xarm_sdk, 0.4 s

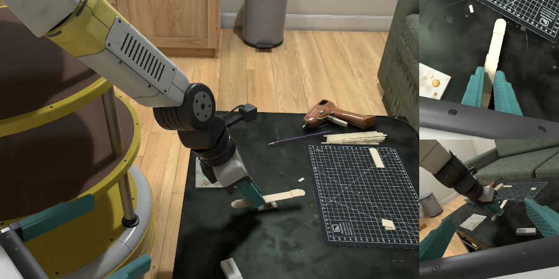R 579 -64 201, -6 99 -16, 99 4 -12, 110. L 551 247 36, 24 44 -87, 88 -48 0, 17. Camera 916 -197 618, -59 53 -61, 67 74 0
right.set_servo_cartesian([579.0, -63.6, 201.5, -143.2, -78.5, 56.1])
right.set_gripper_position(850)
left.set_servo_cartesian([551.2, 247.3, 35.8, 179.9, -30.0, 61.3])
left.set_gripper_position(129)

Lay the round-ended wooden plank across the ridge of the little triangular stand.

right.set_servo_cartesian([579.0, -63.5, 201.5, -143.6, -78.5, 56.5])
left.set_servo_cartesian([551.7, 246.5, 35.6, 179.9, -30.0, 61.3])
left.set_gripper_position(338)
